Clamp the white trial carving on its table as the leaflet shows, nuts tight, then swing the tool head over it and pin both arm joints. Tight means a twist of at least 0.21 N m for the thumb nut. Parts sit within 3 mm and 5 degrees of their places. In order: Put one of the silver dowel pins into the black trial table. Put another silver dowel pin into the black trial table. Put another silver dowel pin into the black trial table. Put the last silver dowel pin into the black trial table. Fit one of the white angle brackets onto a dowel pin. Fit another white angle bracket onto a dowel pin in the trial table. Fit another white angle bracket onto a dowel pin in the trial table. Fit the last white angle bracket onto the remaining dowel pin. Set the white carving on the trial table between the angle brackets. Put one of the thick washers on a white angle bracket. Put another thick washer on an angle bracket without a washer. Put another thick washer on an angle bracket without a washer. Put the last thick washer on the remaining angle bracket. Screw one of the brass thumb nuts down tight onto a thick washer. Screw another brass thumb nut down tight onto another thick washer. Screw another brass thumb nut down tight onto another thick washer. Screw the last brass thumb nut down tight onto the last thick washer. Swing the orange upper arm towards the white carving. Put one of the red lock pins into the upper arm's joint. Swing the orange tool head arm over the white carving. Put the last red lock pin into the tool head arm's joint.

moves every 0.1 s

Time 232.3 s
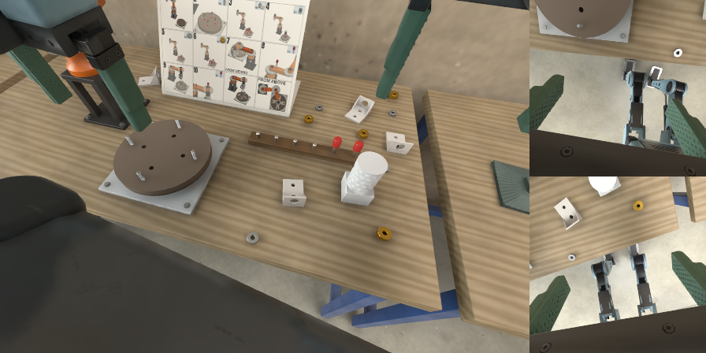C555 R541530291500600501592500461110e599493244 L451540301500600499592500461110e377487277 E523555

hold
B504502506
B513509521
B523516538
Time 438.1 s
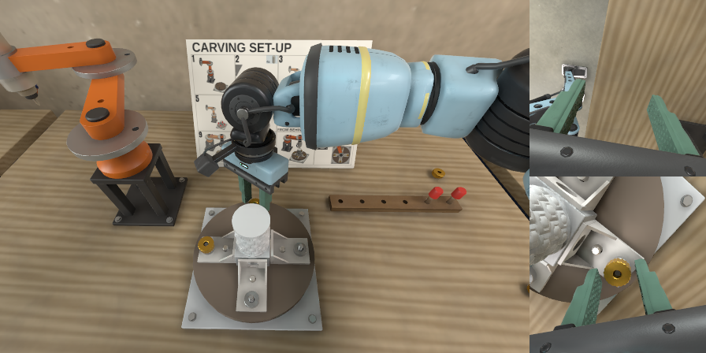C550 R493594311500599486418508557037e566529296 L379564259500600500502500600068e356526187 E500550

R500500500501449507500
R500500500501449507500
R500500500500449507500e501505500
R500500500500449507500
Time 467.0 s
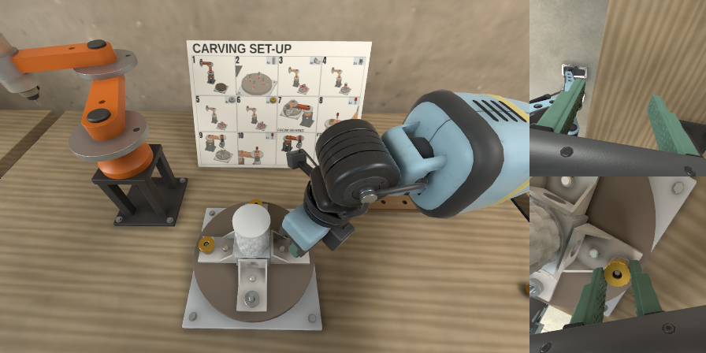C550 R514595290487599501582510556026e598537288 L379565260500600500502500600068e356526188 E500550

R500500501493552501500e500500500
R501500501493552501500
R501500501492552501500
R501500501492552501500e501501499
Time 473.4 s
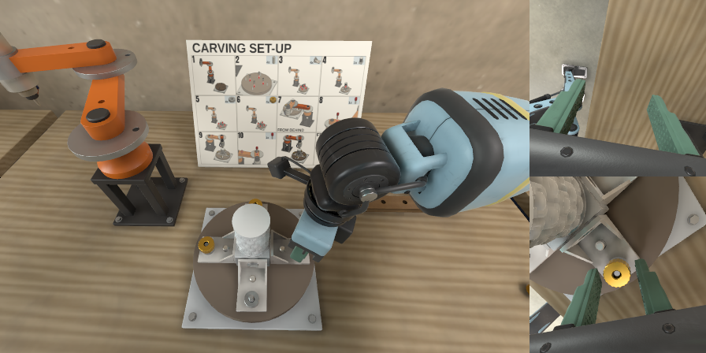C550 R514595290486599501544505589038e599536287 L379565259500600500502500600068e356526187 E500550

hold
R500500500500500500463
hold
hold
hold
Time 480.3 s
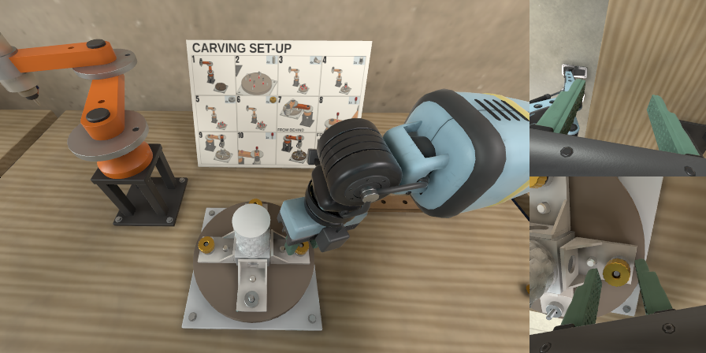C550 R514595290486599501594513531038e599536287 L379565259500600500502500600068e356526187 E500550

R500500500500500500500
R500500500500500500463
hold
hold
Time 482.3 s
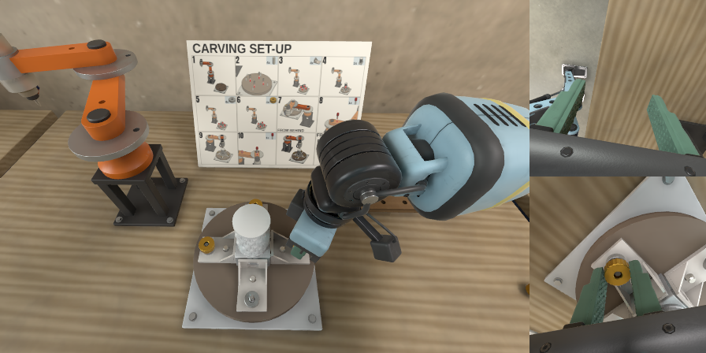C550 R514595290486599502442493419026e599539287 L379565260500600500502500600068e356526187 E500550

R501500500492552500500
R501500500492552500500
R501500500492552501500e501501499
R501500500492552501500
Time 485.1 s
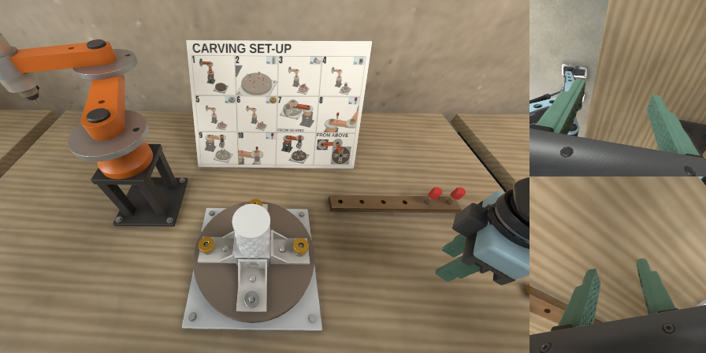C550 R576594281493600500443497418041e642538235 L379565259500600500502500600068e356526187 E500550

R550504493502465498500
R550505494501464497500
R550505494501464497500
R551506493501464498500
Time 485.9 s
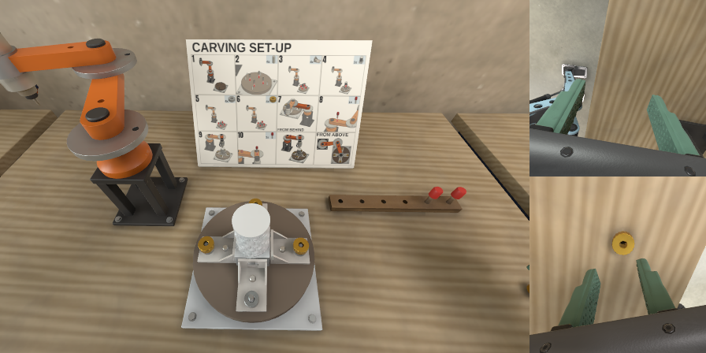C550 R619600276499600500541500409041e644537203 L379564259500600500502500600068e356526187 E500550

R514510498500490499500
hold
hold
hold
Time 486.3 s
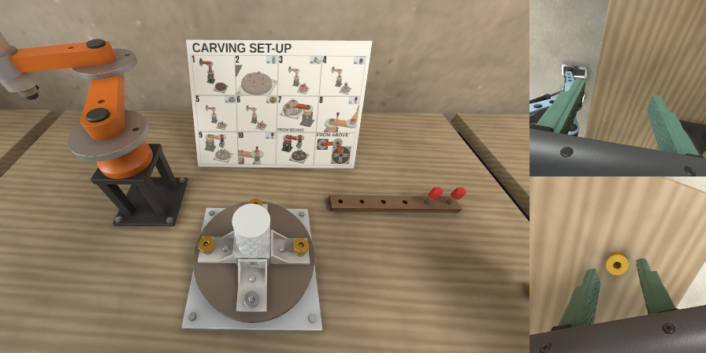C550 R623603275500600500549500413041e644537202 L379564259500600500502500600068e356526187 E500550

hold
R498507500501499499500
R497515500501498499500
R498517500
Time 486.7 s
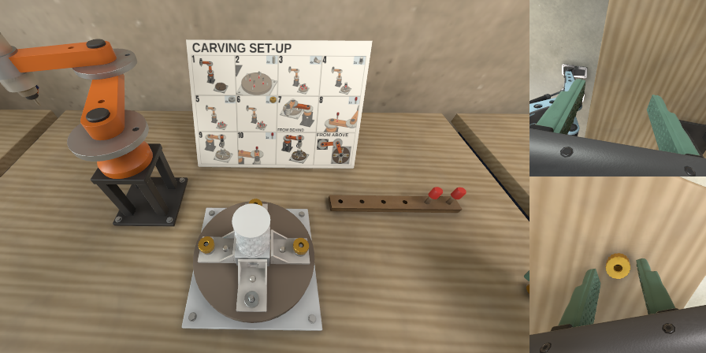C550 R622607275501600501550500414041e644537202 L379564259500600500502500600068e356526187 E500550

R499514500
R500508500
hold
R500500500
hold
R500500500500500500460
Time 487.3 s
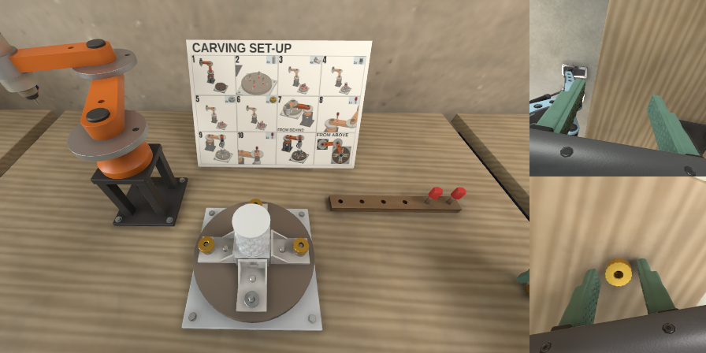C550 R622610275501600501550500414041e644537203 L379564259500600500502500600068e356526187 E500550

hold
hold
hold
R499498500500499500500
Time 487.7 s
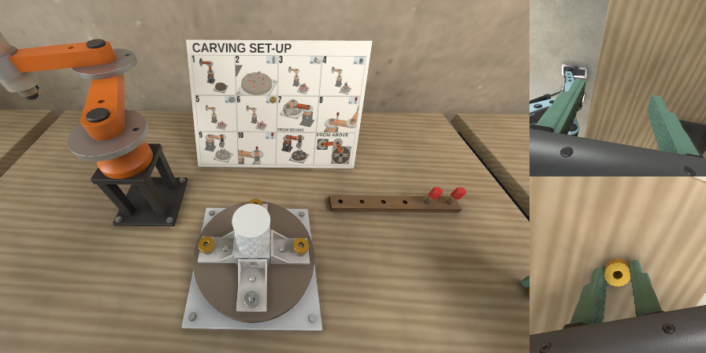C550 R622610275501600501550500414026e644537203 L379564259500600500502500600068e356526187 E500550

R492486502500496500500
R482475504500493500500
R468475507500489500500
R456480510500484500500
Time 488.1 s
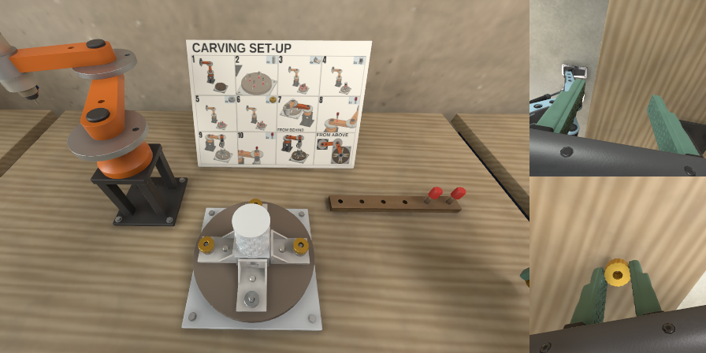C550 R614602277501600501559500419026e644537206 L379564259500600500502500600068e356526188 E500550

R451486512499481500500
R451491512499481501500
R451494511500482501500
R451495510500482500500
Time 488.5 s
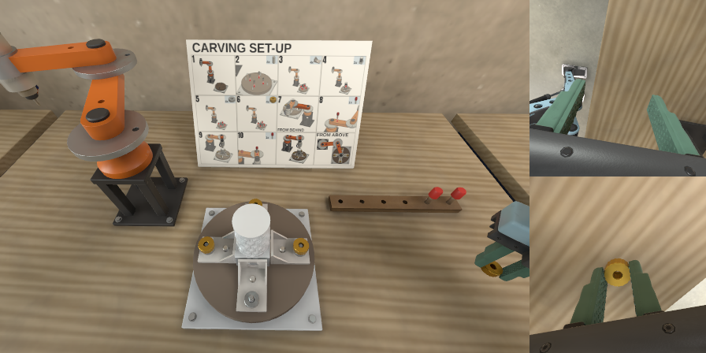C550 R592597282501600501580500439026e644538224 L379564259500600500502500600068e356526187 E500550

R450495510500481500500e490500551
R450495508500481501500
R451494507500481501500
R452495504500482500500
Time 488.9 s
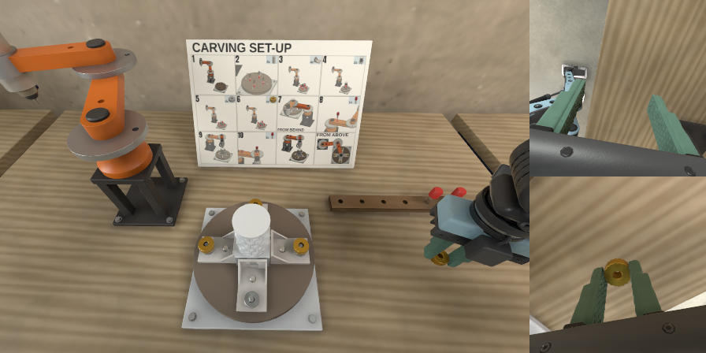C550 R571595285501600501594500465026e637538247 L379564259499600500502500600068e356526187 E500550

R451495501500482500500
R451496499500481501500e472498545
R451495497500481501500e467496544
R452494494500482500500e464497542
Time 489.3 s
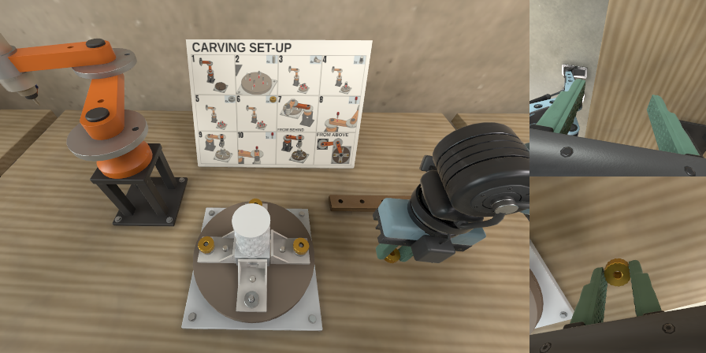C550 R549593285500600501600500493026e624538268 L379564259499600500502500600068e356526187 E500550

R452495491500482500500e459497540
R452495489500481501500e456497536
R452495487500481501500e455498532
R452495486500481501500e450497529
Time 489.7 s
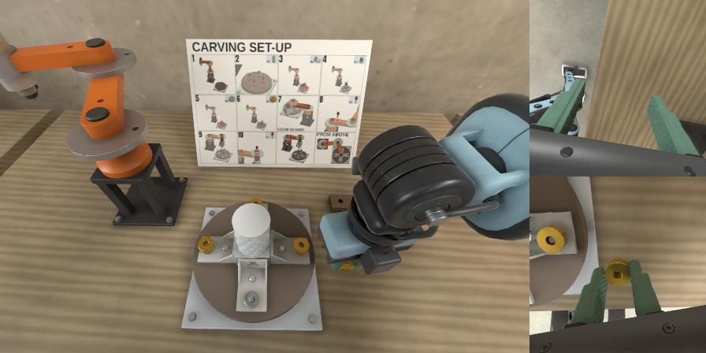C550 R528591280500600501598499521026e605537284 L379564259500600500502500600068e356526187 E500550

R452495485500482500500
R452496485500482500500
R452496485500481501500
R454498485500482501500
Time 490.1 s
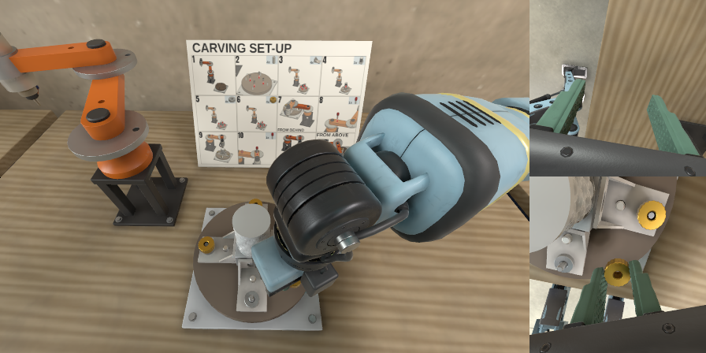C550 R506589274500600501588499548026e581536294 L379565259500600500502500600068e356526187 E500550

R460503487500485500500
R469506490500488500500
R483505495500493501500
hold
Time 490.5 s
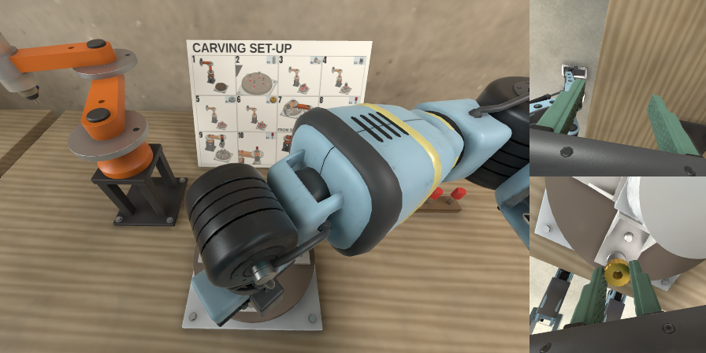C550 R493591269500600501577499563026e565537296 L379565259500600500502500600068e356526187 E500550

hold
hold
R500502499499500499500e498498500
R500505498e498499500
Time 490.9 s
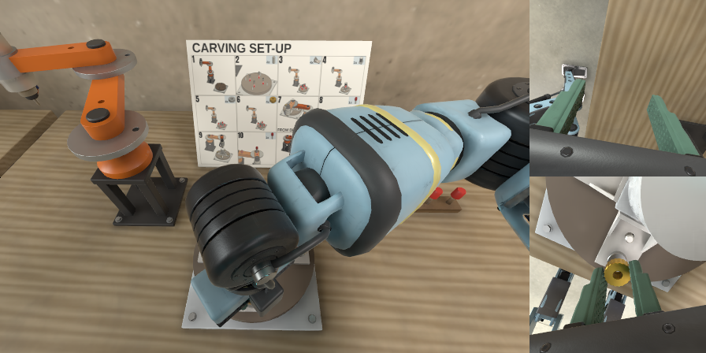C550 R493591269500600501577499563026e565537296 L379564259500600500502500600068e356526187 E500550

R500507499
R500508500
R500506500
hold
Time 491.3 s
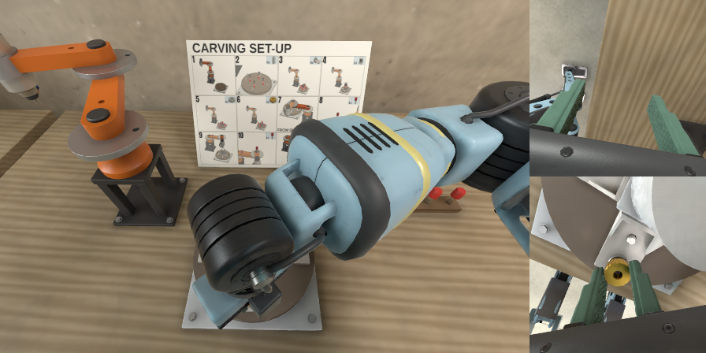C550 R493594269500600501577499563026e565538296 L379565259500600500502500600068e356526187 E500550

hold
R500501500508500500500
R500500500515504500500
R501500500511521501500
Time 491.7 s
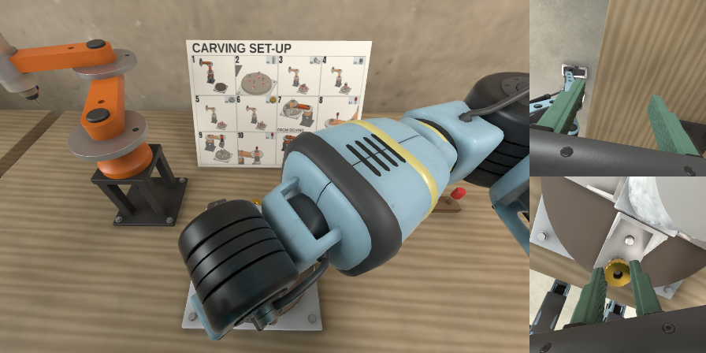C550 R493594269500599514581492557026e562536296 L379565259500600500502500600068e356526187 E500550

R501500500503540504500
R501500500500548506500
R500500500500550507500
R500500500501550507500
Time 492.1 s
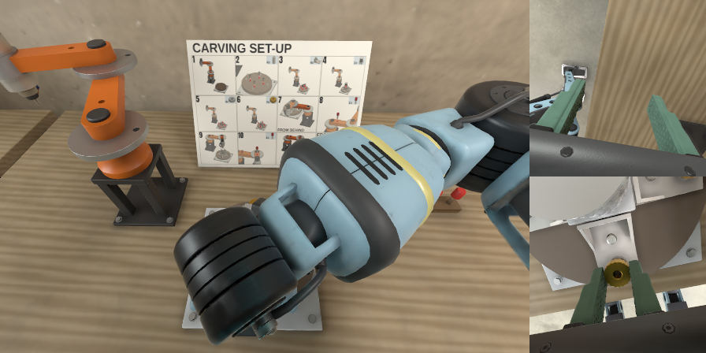C550 R493594269501599514599501489026e561538296 L379565259500600500502500600068e356526187 E500550

R501500500501550508500
R501500500500549508500
R501499500500550508500e503507500
R501499500501550508500
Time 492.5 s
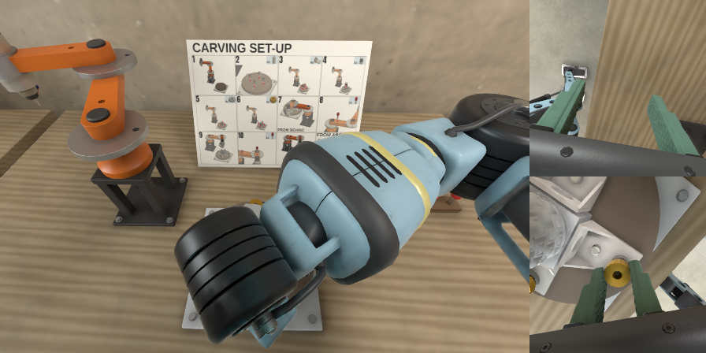C550 R493594269500599514564511424026e561542296 L379565259500600500502500600068e356526187 E500550

R501500500501550508500
R501500500500550507500
R501500499500550507500e500497500
R501500499501550507500e500488501
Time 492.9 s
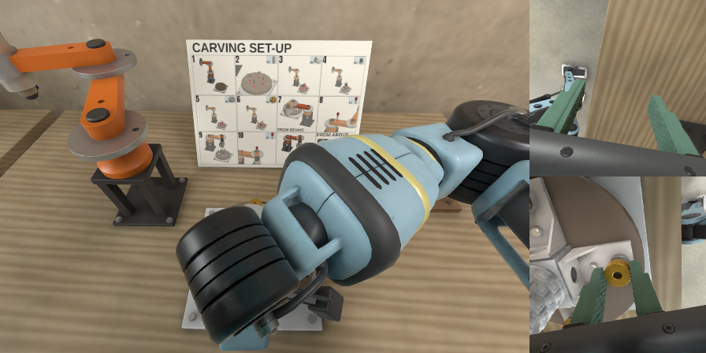C550 R493594269500599514492514401026e562544296 L379564259500600500502500600068e356526187 E500550

R501500499501549507500
R501500500501549507500
R501500500500550507500
R501500500500550507500e499494500
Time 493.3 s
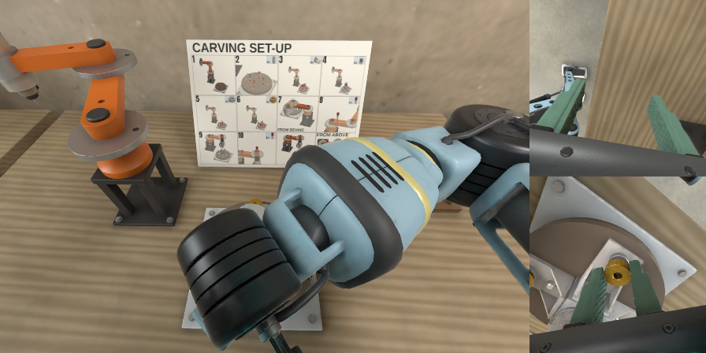C550 R493594269499599515426510434026e562545296 L379565259500600500502500600068e356526187 E500550

R501500500500550507500e500487501
R501500500500550506500
R501500500500550506500
R501500500500550507500
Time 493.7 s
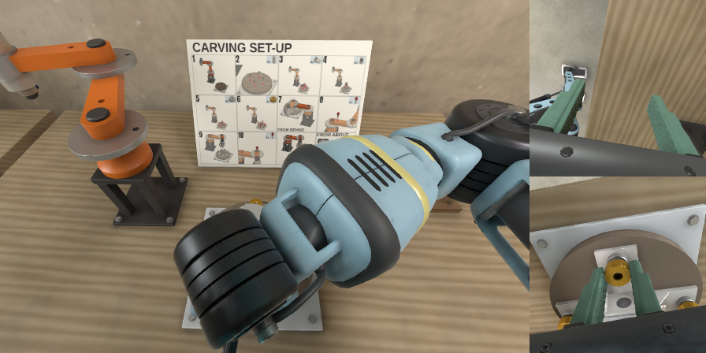C550 R493594269501599515400500504026e561543296 L379564259500600500502500600068e356526187 E500550

R501500500500549508500
R501500500500549508500
R501500500500547507500e500507499
R501500500500529504500
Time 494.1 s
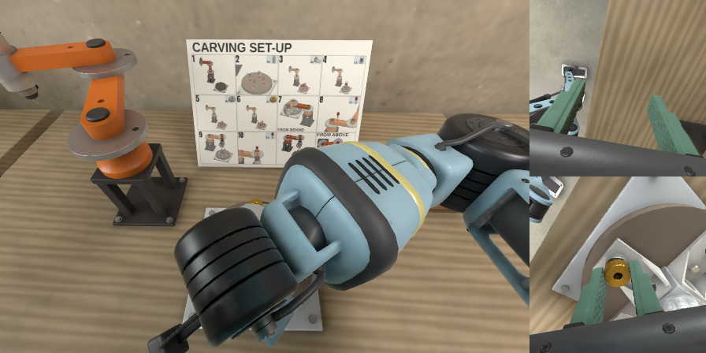C550 R493594269501599514426491567026e561548296 L379564259500600500502500600068e356526187 E500550

R501500500501510502500
hold
hold
R501500500500500500511
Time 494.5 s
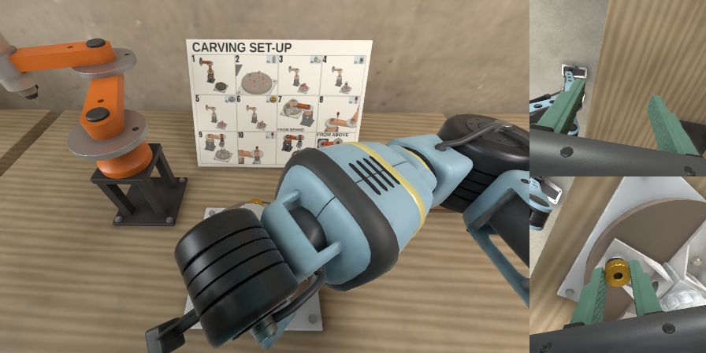C550 R493594269500599515429490569026e561548296 L379564259500600500502500600068e356526187 E500550

hold
hold
hold
R500500500500496499500
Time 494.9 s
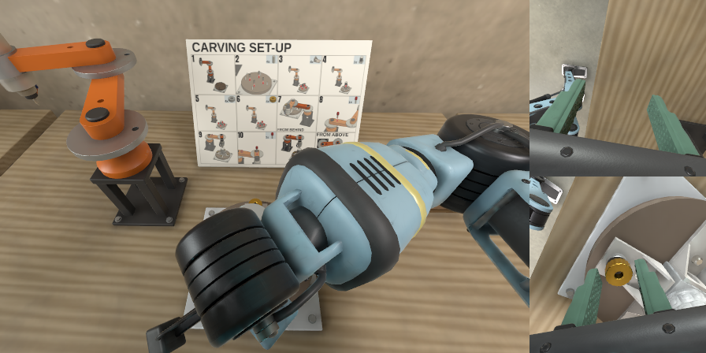C550 R493594269500599515428490569037e561548296 L379564259500600500502500600068e356526187 E500550

R500500500500478497500
R500500500500459494500
R500500500500450493500
R499500500500449493500
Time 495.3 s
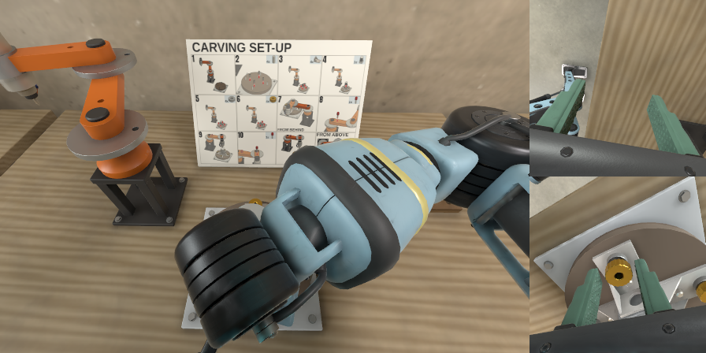C550 R493594269500599515401498515037e561545296 L379564259500600500502500600068e356526187 E500550

R500500500500449493500
R500500500500449493500e502489501
R500499500500449493500
R500500500500449493500
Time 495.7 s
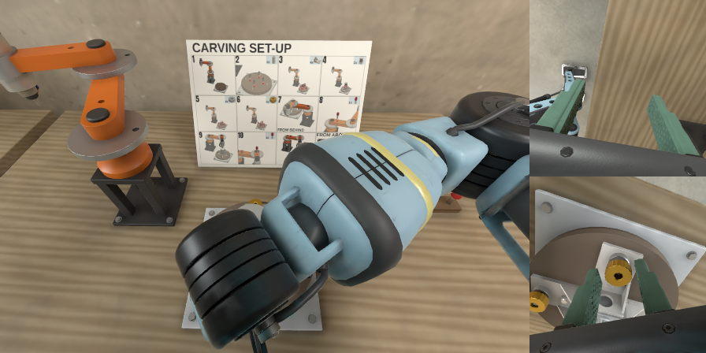C550 R493594269500599515419509441037e561541296 L379564259500600500502500600068e356526187 E500550

R500500500500450493500
R500500500500450493500
R500500499500449493500e500490500
R500500500500449493500
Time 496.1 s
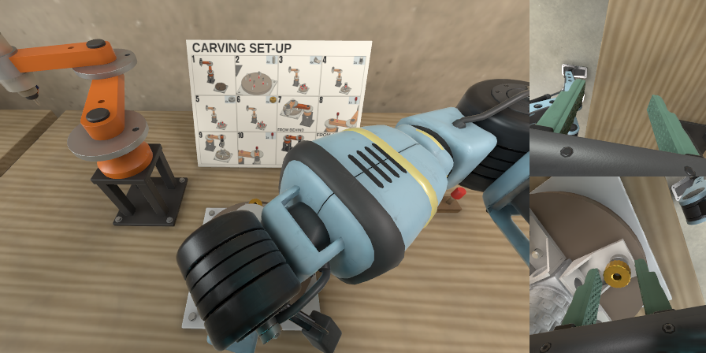C550 R493594269500599515484515402037e561538296 L379565259500600500502500600068e356526187 E500550

R500500500500449492500
R500500500500449492500
R500499500500449493500
R500500500499449493500
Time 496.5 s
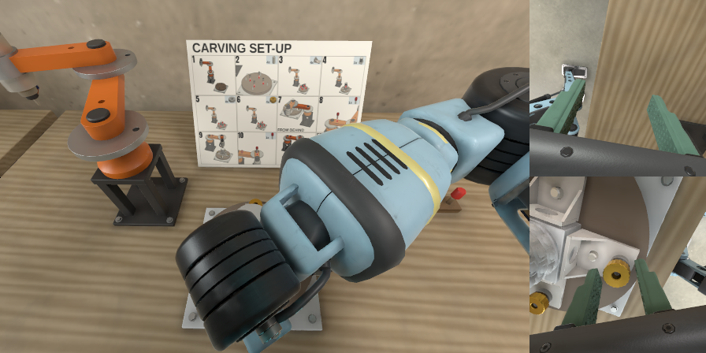C550 R493594269500599515559512420037e561535296 L379565259500600500502500600068e356526187 E500550

R500500500499449493500
R500500500500449493500e498491499
R500500500500449493500
R500500500500449493500
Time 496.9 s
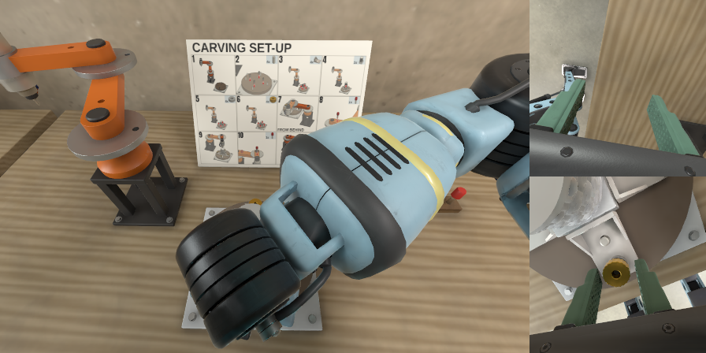C550 R493594269500599514599502485037e561532296 L379564259500600500502500600068e356526187 E500550

R500500501500449493500
R500500500500449492500
R500500500500450492500
R500500500500449493500e499492499
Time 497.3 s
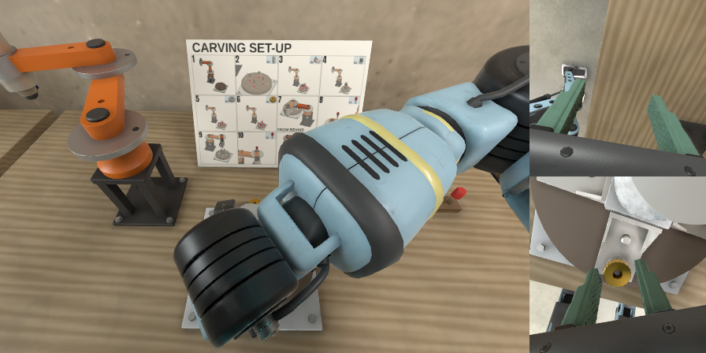C550 R493594269501599515581491558037e561530296 L379564259500600500502500600068e356526187 E500550

R500500500500449493500
R500500500500449493500
R500500500500449493500
R500500500500453493500
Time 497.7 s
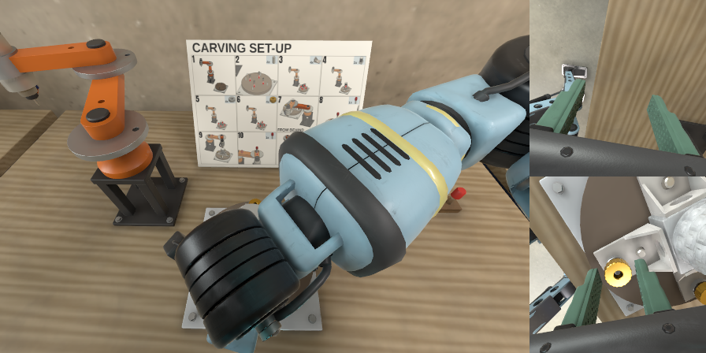C550 R493594269500599515516485598037e560527296 L379565259500600500502500600068e356526187 E500550

R500500500500471495500
hold
R500500500500499500500
hold
R500500500500500500463
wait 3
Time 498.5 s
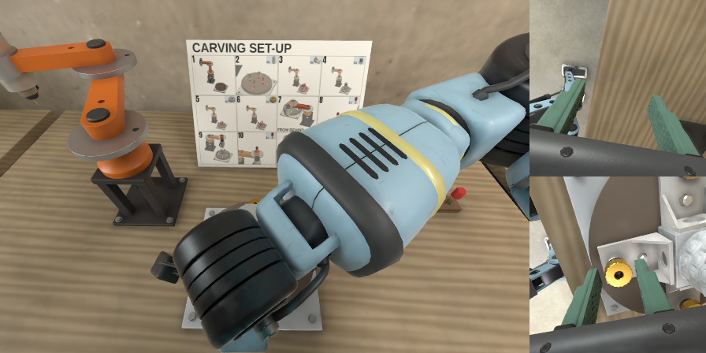C550 R493594269501599515499485599037e560527296 L379565259500600500502500600068e356526187 E500550

hold
hold
hold
hold
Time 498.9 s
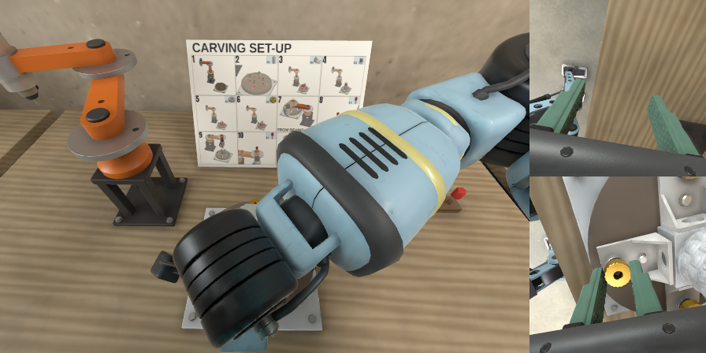C550 R493594269501599515499485599027e560527296 L379565259500600500502500600068e356526187 E500550

R500500499500504501500
R500500499500521503500
R500500499500540506500e500502500
R500500499500549507500
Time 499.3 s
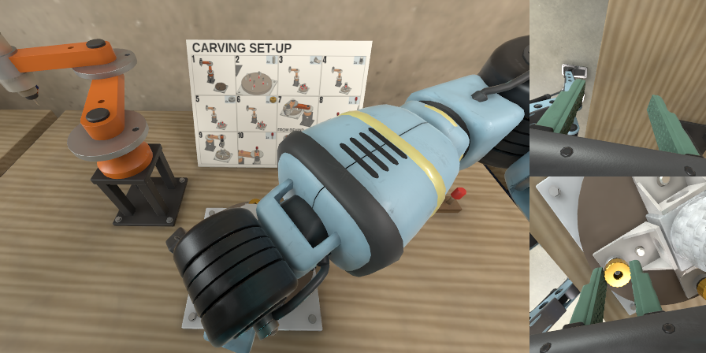C550 R493594269501599515539486591026e560527296 L379565259500600500502500600068e356526187 E500550

R500500500500551507500
R500500500500551507500
R500500500501550507500
R500500500501551507500e501503501
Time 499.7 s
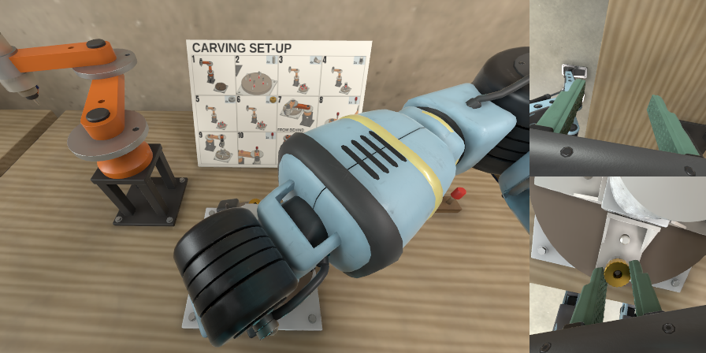C550 R493594269501599515593494537026e561530296 L379564259500600500502500600068e356526187 E500550

R500500500500551508500
R501501500500551508500
R501501500500551507500
R500500500500550507500e500504500
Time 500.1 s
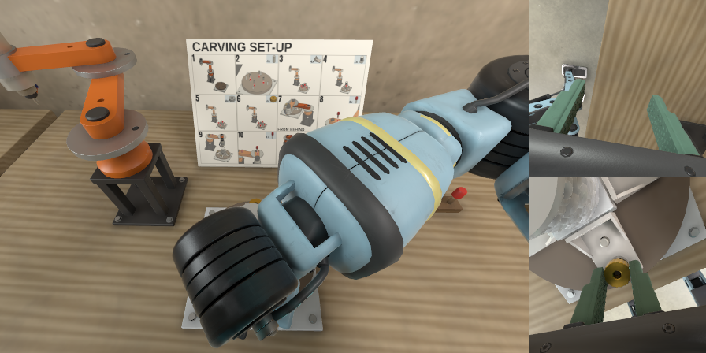C550 R493594269501599514592504462026e561532296 L379564259500600500502500600068e356526187 E500550

R501500500500550508500
R501500500501551509500
R501500500501551508500
R501500500501550507500
